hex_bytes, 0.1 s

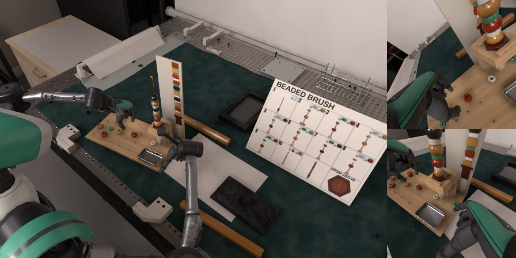R -104 846 658, -54 84 -4, 25 21 95, 72, tips 15 -13 123, 15 106 123, 6 43 74, -10 40 66, -21 39 59. L -271 820 827, 0 100 0, -56 0 -83, 23, tips 15 -21 124, 15 -73 125, 6 -44 75, -10 -41 66, -22 -39 60. Base. Camera 1706, 0 72 70, 100 1 0

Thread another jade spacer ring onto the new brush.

80982F8007D77C580764880184680D8007987EE800800800800800800800800800800800800800800800C2C800800800800800800800800800800800800800800800800800800
